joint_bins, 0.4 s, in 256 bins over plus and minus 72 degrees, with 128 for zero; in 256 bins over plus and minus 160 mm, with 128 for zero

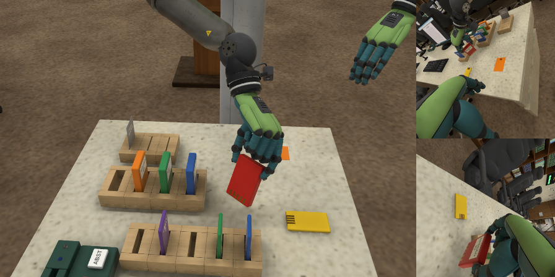R joints 66 -3 -90 48 39 -38 8, 689 116 111, 38 -22 -90, 55 84 3, 38, tips 15 9 124, 15 81 126, 6 44 69, -10 41 61, -22 40 55. L joints -20 49 20 124 70 -76 -26, 366 358 185, -5 3 -100, -76 65 6, 96, tips 15 12 123, 21 -106 124, 4 -106 125, -13 -107 122, -28 -104 102. Camera 1225 152 581, -78 -18 -60, -21 98 -1

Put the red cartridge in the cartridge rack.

131 130 136 133 132 115 139 62 128 128 128 128 128 128 128 128 128 128 128 128 128 128 128 128 128 128 128 128 128 128 255 128 128 128 128 128 128 128 128 128 128 128 128 128 128 128
